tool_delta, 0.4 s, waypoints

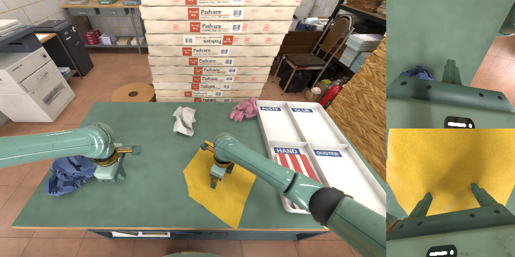R 105 625 298, -1 100 0, 46 0 89, 95. L -251 526 250, 0 100 0, -1 0 -100, 0. Base. Head 0 48. Camera 1458, 0 74 67, 100 0 0

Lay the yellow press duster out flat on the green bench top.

R500493502500500474501 L500500500 B500500500 E500500
